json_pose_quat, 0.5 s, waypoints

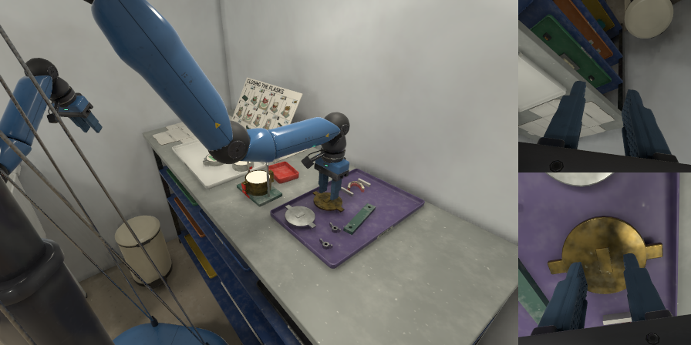R 373 -592 58, -1 1 -100, 72 70 0, 38. L 417 216 250, 42 0 -91, 2 100 1, 38. Base. Camera -365 -518 580, 84 17 -52, 16 -99 -6
{"right": {"position": [0.373, -0.592, 0.058], "rotation": [0.005, -0.390, -0.921, -0.002], "gripper": 0.038}, "left": {"position": [0.417, 0.216, 0.250], "rotation": [0.215, 0.011, 0.977, 0.002], "gripper": 0.038}, "base": [0.000, 0.000, 0.000]}

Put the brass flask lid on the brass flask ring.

{"right": {"position": [0.373, -0.592, 0.036], "rotation": [0.004, -0.390, -0.921, 0.000], "gripper": 0.028}, "left": {"position": [0.417, 0.217, 0.250]}}
